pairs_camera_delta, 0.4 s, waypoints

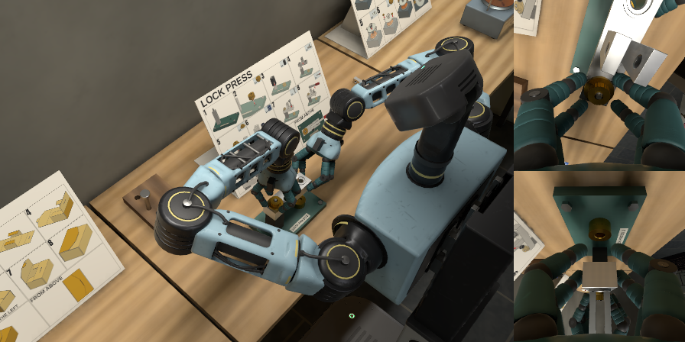R 128 24 1350, -43 85 30, 74 52 -43, 25, tips 19 -21 131, 19 21 131, -19 25 132, -19 -25 132. L 46 70 1263, 0 63 78, 93 29 -23, 28, tips 18 22 131, 19 -22 131, -19 -22 131, -19 22 131. Base. Camera 1156, 0 -63 -78

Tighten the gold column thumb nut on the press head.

R: position x=-1 y=+0 z=+0 rotation rx=+0.0 ry=+0.1 rz=+0.0 grip=+20 thumb thumb_x=+0 thumb_y=-13 thumb_z=+0 index index_x=+0 index_y=+14 index_z=+0 middle middle_x=+0 middle_y=-17 middle_z=-8 ring ring_x=+0 ring_y=+12 ring_z=-6 | L: position x=+0 y=+0 z=+0 rotation rx=+0.0 ry=-0.3 rz=-0.4 grip=-11 thumb thumb_x=+1 thumb_y=-6 thumb_z=+0 index index_x=+0 index_y=+5 index_z=+0 middle middle_x=+0 middle_y=+5 middle_z=+0 ring ring_x=+0 ring_y=-4 ring_z=+0 | base forward=+0 left=+0 turn_left=+0.0
